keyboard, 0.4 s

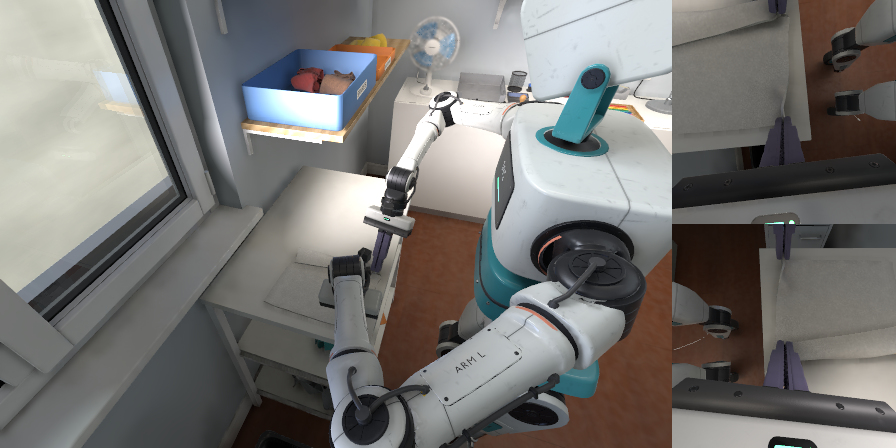R 99 727 634, -22 90 -38, -86 0 51, 3. L 25 729 455, 6 98 20, 96 0 -29, 3. Base. Camera 1545, -2 66 75, 100 2 0

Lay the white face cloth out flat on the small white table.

R> r9 w1 x3 L> x3
